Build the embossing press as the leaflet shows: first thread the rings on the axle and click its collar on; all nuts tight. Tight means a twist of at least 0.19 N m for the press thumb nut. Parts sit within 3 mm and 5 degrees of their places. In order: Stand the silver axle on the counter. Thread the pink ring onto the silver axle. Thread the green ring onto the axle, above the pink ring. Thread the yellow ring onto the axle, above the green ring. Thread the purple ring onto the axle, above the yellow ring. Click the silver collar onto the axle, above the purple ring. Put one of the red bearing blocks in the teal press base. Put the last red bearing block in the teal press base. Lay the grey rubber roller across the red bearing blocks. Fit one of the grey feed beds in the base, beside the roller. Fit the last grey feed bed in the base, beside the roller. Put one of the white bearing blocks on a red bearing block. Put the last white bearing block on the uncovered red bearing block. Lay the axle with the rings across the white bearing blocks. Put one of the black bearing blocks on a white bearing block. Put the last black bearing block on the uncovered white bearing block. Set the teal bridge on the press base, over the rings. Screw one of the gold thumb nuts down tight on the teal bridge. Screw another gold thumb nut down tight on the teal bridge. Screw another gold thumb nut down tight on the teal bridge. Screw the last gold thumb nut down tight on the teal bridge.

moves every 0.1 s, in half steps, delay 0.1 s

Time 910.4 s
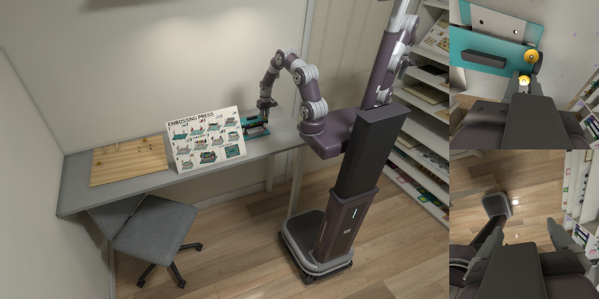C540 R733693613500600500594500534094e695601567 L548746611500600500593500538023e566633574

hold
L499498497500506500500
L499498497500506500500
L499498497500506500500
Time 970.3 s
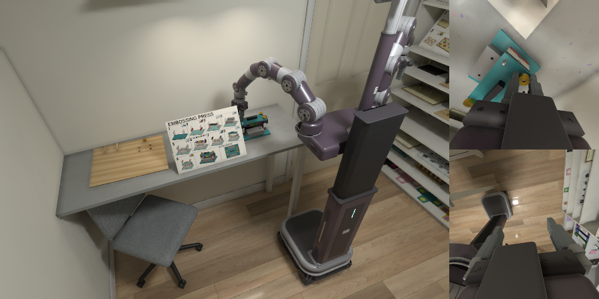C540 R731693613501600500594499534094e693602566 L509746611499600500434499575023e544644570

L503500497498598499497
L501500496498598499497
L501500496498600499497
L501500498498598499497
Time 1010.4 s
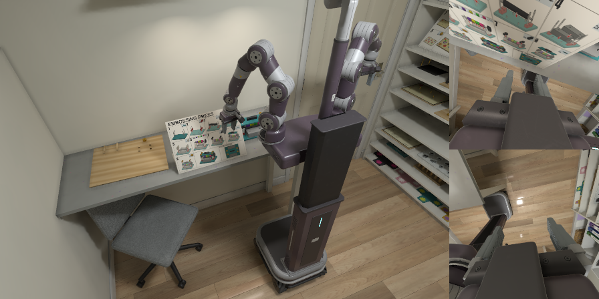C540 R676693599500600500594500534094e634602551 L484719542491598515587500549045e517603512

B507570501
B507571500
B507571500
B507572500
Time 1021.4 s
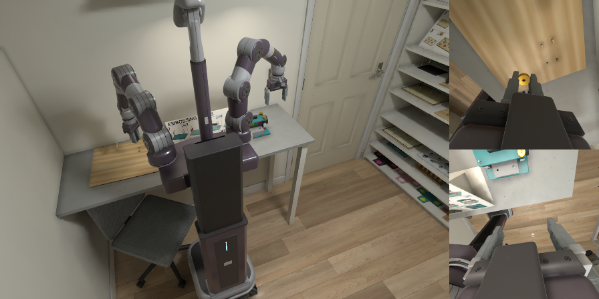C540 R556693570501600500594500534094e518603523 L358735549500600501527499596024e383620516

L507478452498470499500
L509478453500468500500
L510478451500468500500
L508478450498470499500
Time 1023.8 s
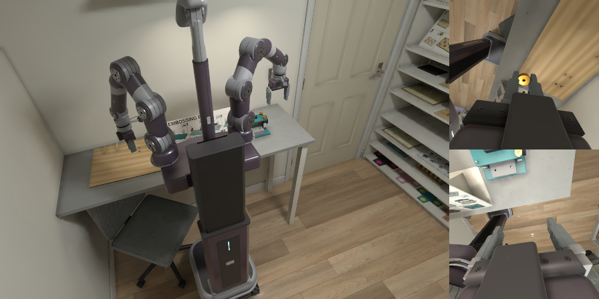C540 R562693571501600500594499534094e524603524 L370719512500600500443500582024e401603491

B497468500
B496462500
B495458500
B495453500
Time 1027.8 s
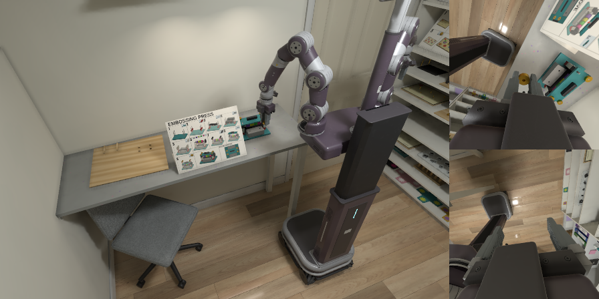C540 R734693613500600500594500534094e695603566 L541720560500600500435500576024e571604536

L488508549502472501500
L488508551500470500500
L488508551502470501500
L488508549502470501500
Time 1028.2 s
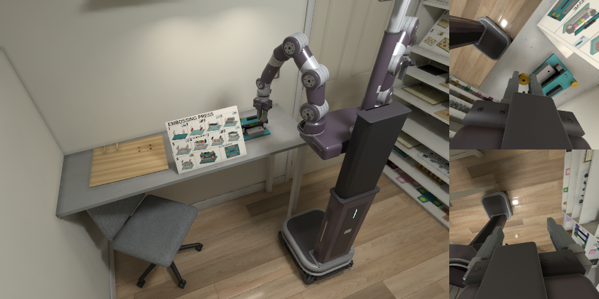C540 R734693613500600500594499534094e695603566 L538722572500600500420500559024e567608544

L488508549503470499500
L488508549502470501500
L488508549502470501500
L488508549502470501500
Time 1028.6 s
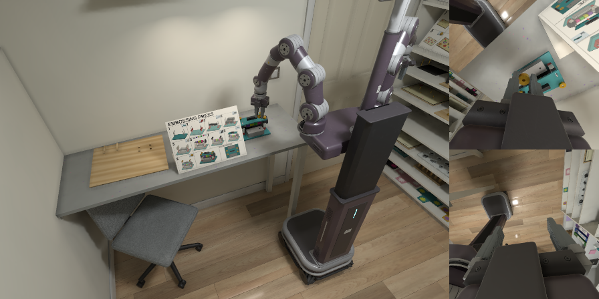C540 R734693613500600500594499534094e695603566 L536724583500600500408500539024e564612551

L488508549502470501500
L487508546500470500500
L488510544500470500500
L484512541502470501500
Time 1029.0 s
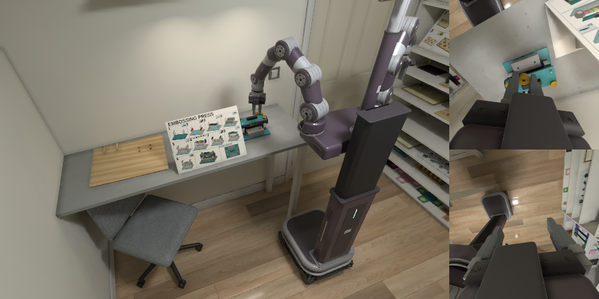C540 R734693613500600500594500534094e695603566 L533726594500600499401500517024e562617558

L474518536502474501500
L462526527502476501500
L449536515502480501500
L442540504502484501500
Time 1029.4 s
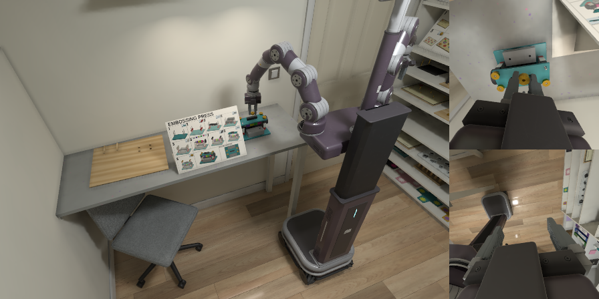C540 R734693614500600500594500534094e695603566 L525732600501600500400501498024e555625564

L454532498502488501500
L470520494501492503500
L479512493
L480510491
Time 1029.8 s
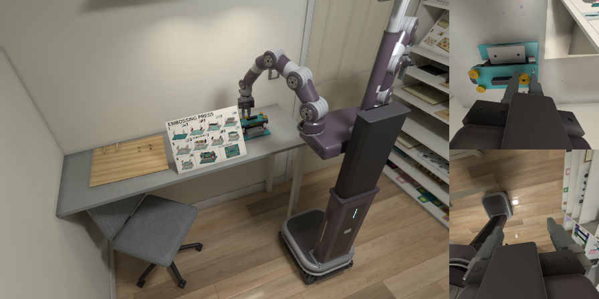C540 R734693613501600500594499534094e695603566 L517738600500600500400500492024e550630565

L482510492
L485510493
L487508494
L491504495
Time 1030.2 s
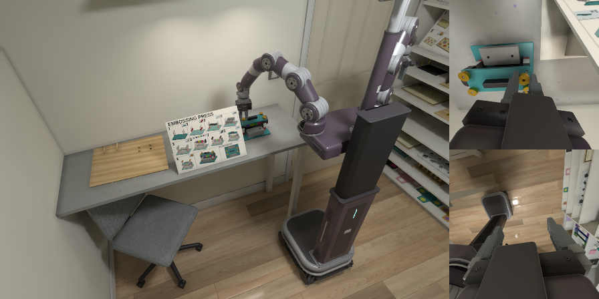C540 R734693613501600500594500534094e695603566 L514741599500600500400500492024e547633565

L496500494
hold
L501498498
hold
hold
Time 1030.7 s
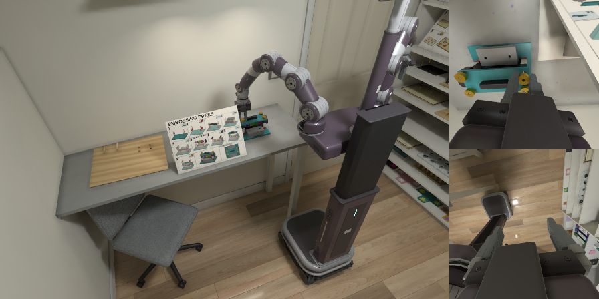C540 R734693613501600500594499534094e695603566 L513741599500600500400500492024e547633565

hold
hold
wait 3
L501496496
hold
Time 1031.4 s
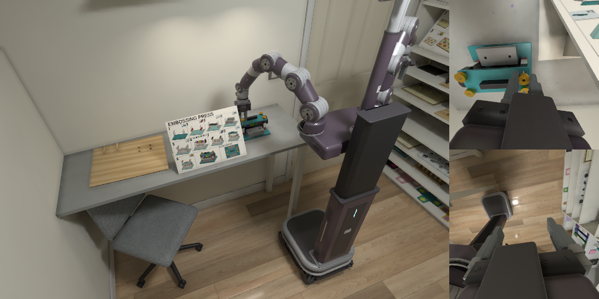C540 R734693613501600500594499534094e695603566 L513741599500600500400500492024e547633564

hold
hold
L501500498
L500502500
hold
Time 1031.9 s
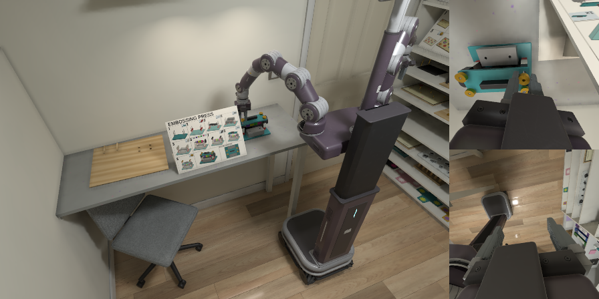C540 R734693613501600500594499534094e695603566 L513741599500600500400500492024e547633565

L500500500
L503502499
hold
L501500498
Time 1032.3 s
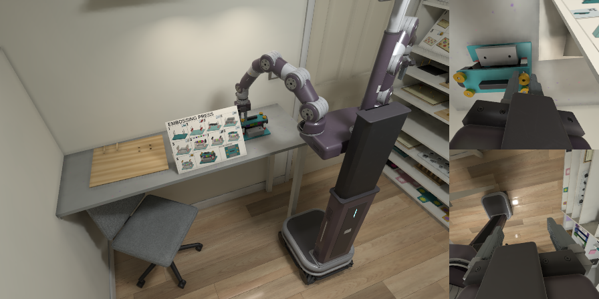C540 R734693613501600500594499534094e695603566 L513742599500600500400500492024e547634565

L501502498
L501502498
L501502498
hold
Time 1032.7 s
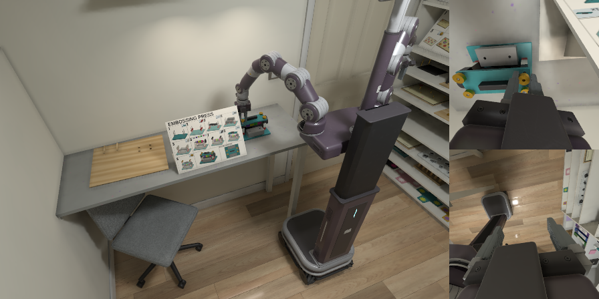C540 R734693613501600500594499534094e695603566 L513742599500600500400500492024e546634565

L501502496
hold
L501502498
L501502498
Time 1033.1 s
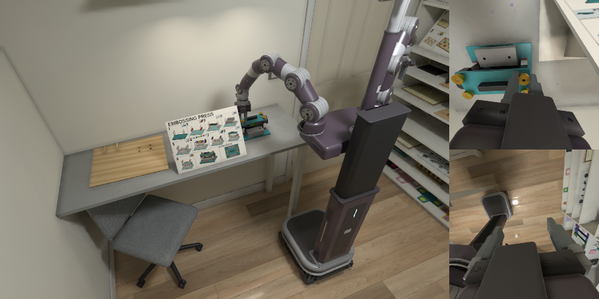C540 R734693613501600500594499534094e695603566 L513743599500600500400500492024e546635565

L501502498
hold
L501500498
L501502498
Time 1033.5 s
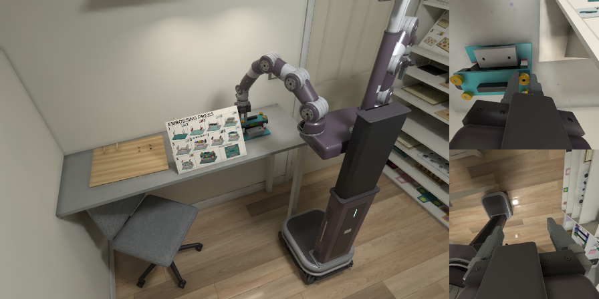C540 R734693613501600500594499534094e695603566 L513744599500600500400500492024e546635565

hold
L501502498
hold
L500502500
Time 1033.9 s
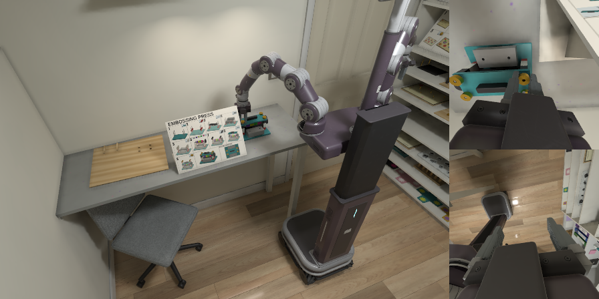C540 R734693613501600500594499534094e695603566 L513745599500600500400500492024e546636566

L501502498
L501498498
hold
hold
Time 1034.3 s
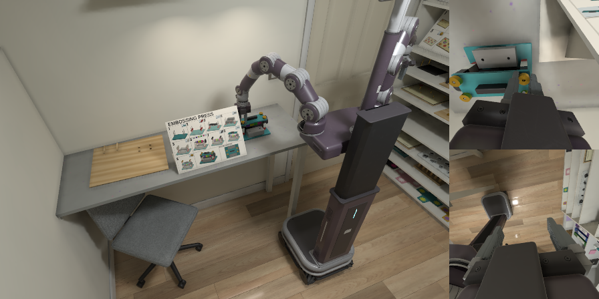C540 R734693613501600500594499534094e695603566 L513745599500600500400500492024e546636566

hold
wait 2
L503498499500522500500
L503498499500548500500
L503498499500574500500
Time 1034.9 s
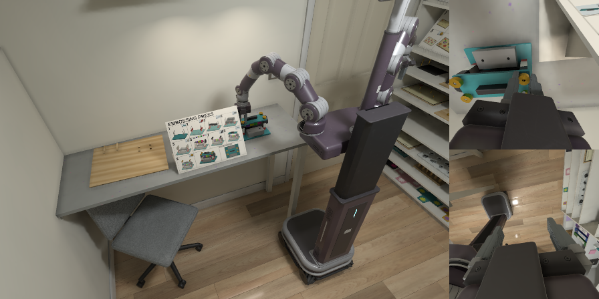C540 R734693613501600500594499534094e695603566 L513745599500600500400500504024e546636566

L503498499500594500500
L503498499500602500500
L503498499500602500500
L503500499500602500500
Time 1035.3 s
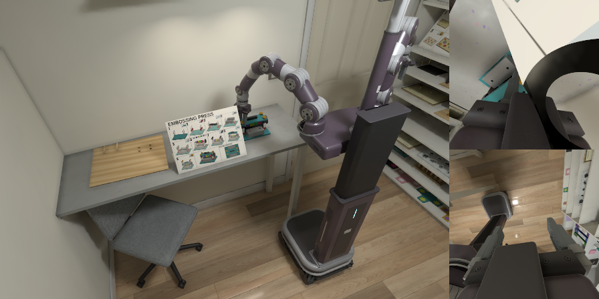C540 R734693613501600500594499534094e695603566 L513745599500600500427500568024e546636566

L503500499500602500500
L503500499500604500500
L503500499500604500500
L503500499500604500500
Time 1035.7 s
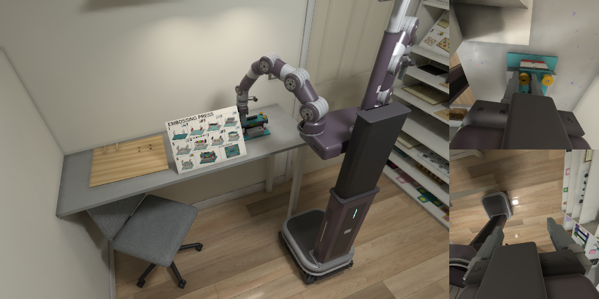C540 R734693613501600500594499534094e695603566 L513745599500600500497500600024e546636566

L503500499500604500500
L503500499500604500500
L503500499500598500500
L503500499500580500500
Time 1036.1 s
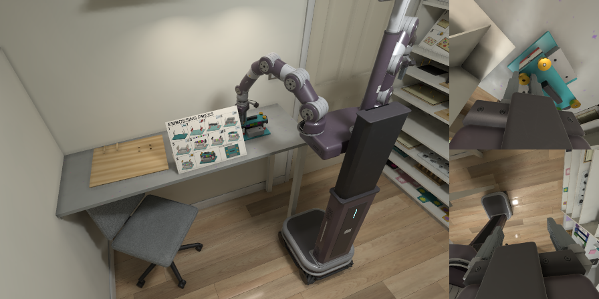C540 R734693613501600500594499534094e695603566 L513745599500600500569500573024e546636566

L503500499500558500500
L503500499500532500500
hold
hold
